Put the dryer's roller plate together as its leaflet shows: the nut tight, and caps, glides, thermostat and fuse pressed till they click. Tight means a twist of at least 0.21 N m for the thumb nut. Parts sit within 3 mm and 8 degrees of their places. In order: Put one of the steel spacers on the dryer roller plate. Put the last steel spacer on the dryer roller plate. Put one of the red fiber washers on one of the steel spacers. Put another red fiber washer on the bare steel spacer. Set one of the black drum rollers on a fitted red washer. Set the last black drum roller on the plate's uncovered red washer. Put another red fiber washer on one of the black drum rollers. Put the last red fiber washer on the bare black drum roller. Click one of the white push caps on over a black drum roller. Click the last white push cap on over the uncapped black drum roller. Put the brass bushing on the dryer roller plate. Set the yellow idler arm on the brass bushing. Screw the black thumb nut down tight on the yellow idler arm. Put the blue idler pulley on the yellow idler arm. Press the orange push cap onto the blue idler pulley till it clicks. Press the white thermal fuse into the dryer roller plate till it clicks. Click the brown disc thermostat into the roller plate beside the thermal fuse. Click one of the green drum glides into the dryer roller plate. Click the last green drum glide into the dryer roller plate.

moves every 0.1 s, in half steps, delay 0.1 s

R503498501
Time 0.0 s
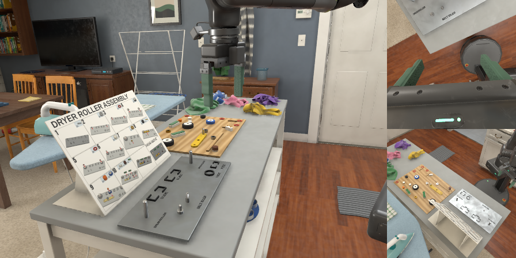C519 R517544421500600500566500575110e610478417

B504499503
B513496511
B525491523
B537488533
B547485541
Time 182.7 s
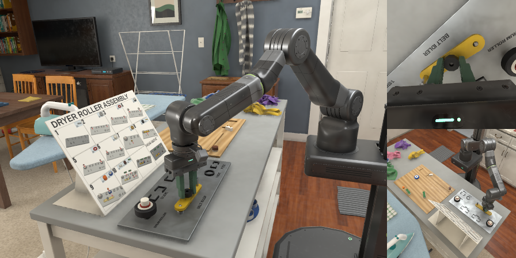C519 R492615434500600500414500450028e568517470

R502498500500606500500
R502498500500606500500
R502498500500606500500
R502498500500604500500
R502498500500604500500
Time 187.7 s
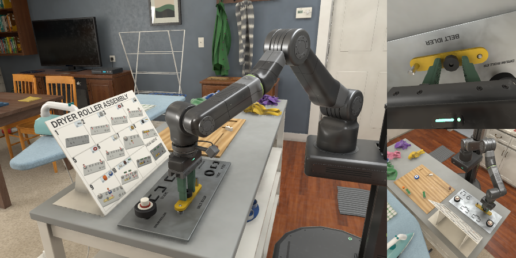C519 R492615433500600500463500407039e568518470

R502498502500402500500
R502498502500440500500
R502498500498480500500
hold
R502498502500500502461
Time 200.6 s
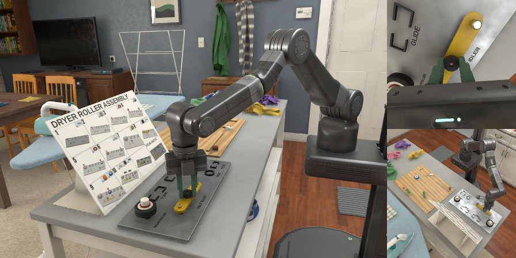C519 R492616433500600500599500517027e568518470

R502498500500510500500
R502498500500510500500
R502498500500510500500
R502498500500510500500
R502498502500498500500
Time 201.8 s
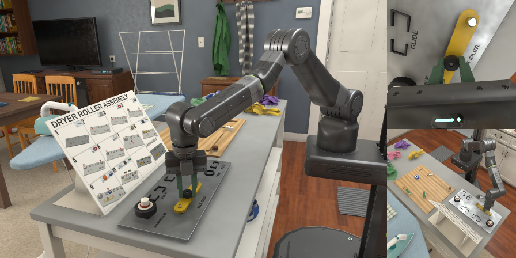C519 R492616433500600500600500508027e568518470

hold
R502498502500504500514
R502498502500502500512
hold
hold
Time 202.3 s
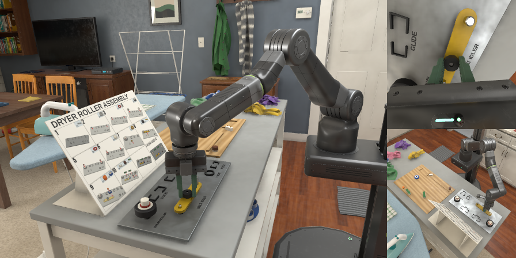C519 R492616433500600500600500505027e568518470

hold
hold
R502492500
R502464500
R505432508500500500527
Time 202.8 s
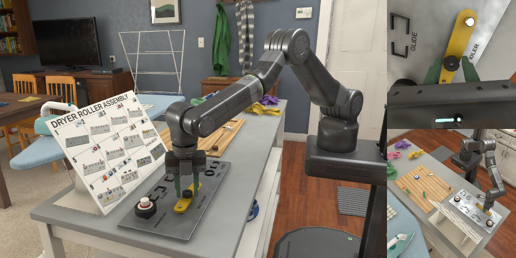C519 R492615434500600500600500505039e568517470

R510422541500496500500
R513430577500492500500
R518458607500490500500
R523486620500488500500
R522498627500486500500
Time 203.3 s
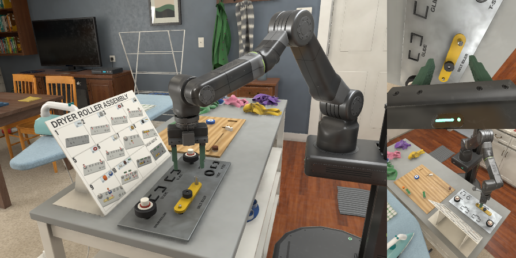C519 R494599449500600500600500510066e573504481

R522498629500486500500
R522498629500486500500
R522498627502486500500
R522500627502486500500
R520500627500488500500
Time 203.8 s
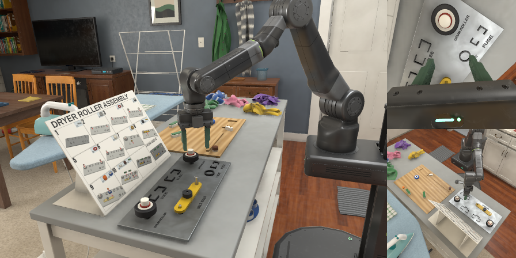C519 R500599484500600500597500523066e578492499

R520498627500488500500
R522498629502486500500
R524496628502486500500
R522498629502486500500
R522498629502486500500
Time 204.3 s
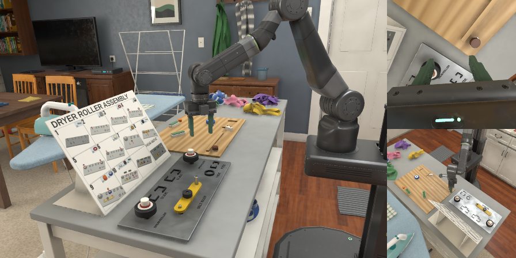C519 R505599519500600500593500536066e580487515

R522498627500488500500
R522498627500488500500
R524498626502486500500
R524498626502486500500
R521498625502486500500
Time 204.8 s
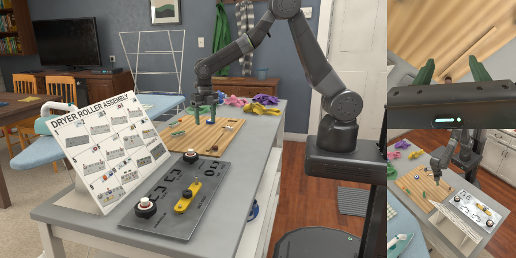C519 R511599554500600500588500547066e581486531

R520500627502488500500
R520502627500488500500
R520500627500486500500
R521500625502486500500
R519508619502486500500
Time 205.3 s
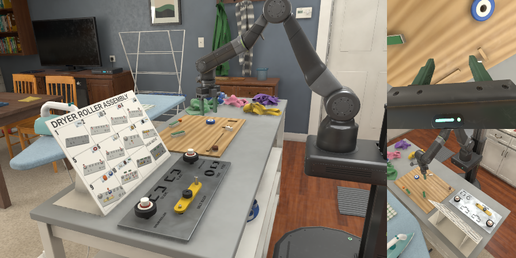C519 R516600590500600499581500559066e580489548

R518522607502488500500
R513542571
R507554533502498500500
R503536508
R502512500
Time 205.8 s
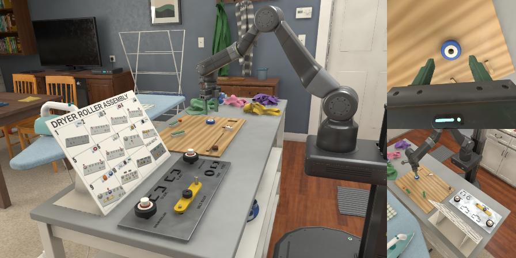C519 R520608613500600500576500565066e576497562

R502498498500500502500
hold
hold
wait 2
R500498496
hold
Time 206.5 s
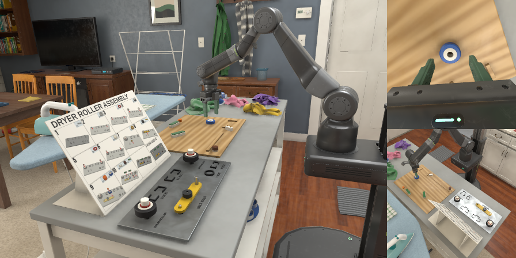C519 R520610613500600500576500565066e576498562

hold
hold
R500516500
R498534500
R498538500
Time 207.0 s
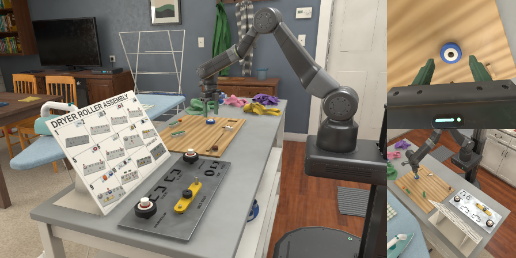C519 R519611613500600500576500565066e575499563

R500530500
R502522500
R502516500
R502508498
hold
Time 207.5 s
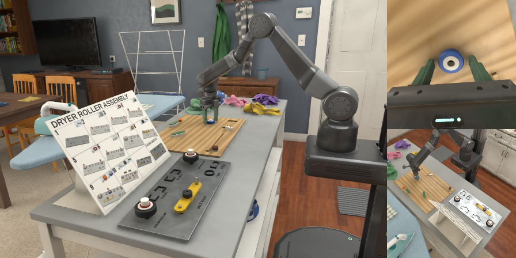C519 R519619614500600500576500565066e572502565

hold
R500498500500500500460
R500498500500500500460
R502498500500500500460
R502498498500500500460
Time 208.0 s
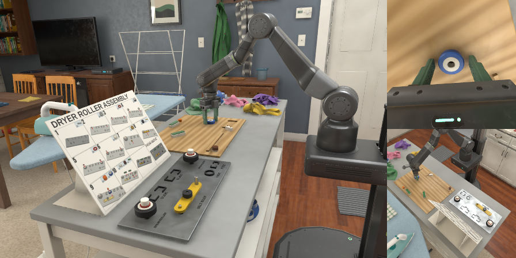C519 R519620614500600500576500565054e572503565

R502498498500500500460
R502498498500500500490
R502498500502500500490
R500498500502500500490
hold
R502498498
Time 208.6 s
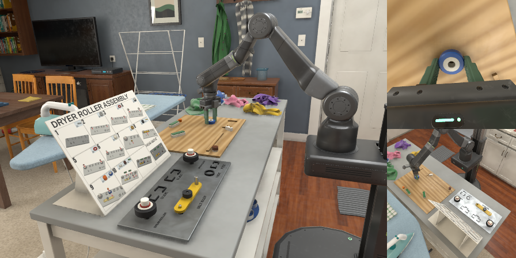C519 R519620614500600500576500565047e572503564

hold
hold
hold
R502468500
R502436496
R500414478
